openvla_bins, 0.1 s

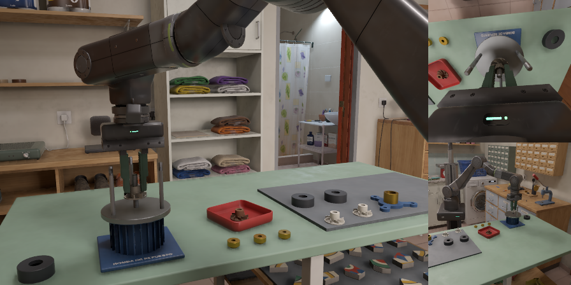R -152 82 691, 1 99 16, -94 7 -34, 20. Camera 318, -1 -99 -16

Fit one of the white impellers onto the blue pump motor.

128 129 128 128 128 128 35
